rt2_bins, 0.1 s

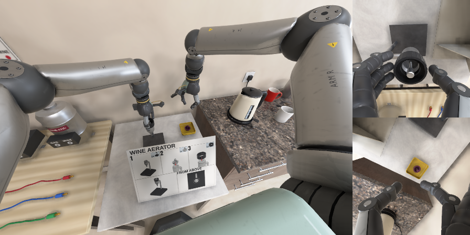R 601 -235 328, 4 3 -100, 86 50 5, 33, tips 0 -26 144, 23 103 129, 0 25 146, -23 103 129. L 600 -4 252, 0 0 -100, -99 17 0, 65, tips 0 42 145, 23 -40 146, 0 -40 146, -23 -40 146. Base. Camera 135 -25 734, 68 -20 -71, -29 -96 0

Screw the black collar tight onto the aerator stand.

0 128 128 128 128 128 128 187 128 128 128 128 128 128 128 128 128 128 128 128 128 128 128 128 128 128 158 128 125 128 128 131 128 128 131 128 128 131 128 128 128 128
